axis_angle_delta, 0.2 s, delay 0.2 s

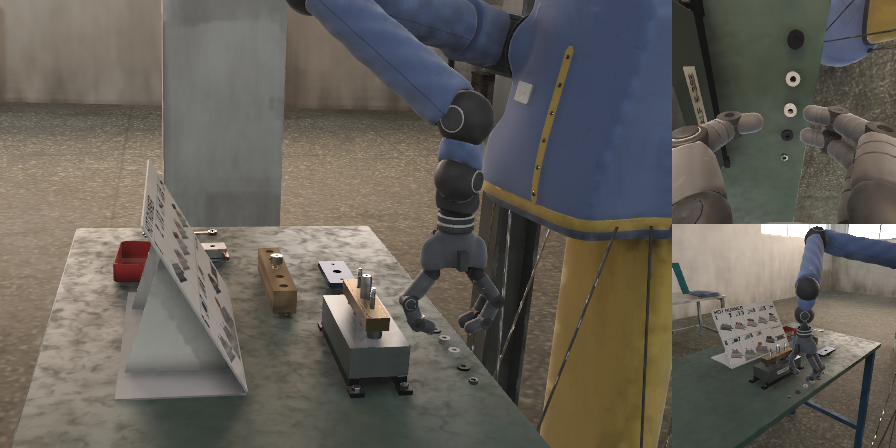R 481 264 46, -4 1 -100, -98 20 4, 46, tips 0 -37 160, 15 31 161, -15 32 160. Base. Camera 1184 1356 604, -39 -88 -29, -92 39 5

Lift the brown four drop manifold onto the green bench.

position: 5.3 -1.2 9.4; rotation: -0.79 -0.62 -0.04 0.4; gripper: 4.7; thumb: 0.0 0.1 -0.2; index: 0.0 0.3 0.0; middle: 0.0 0.3 0.0
base: 0.0 0.0 0.0
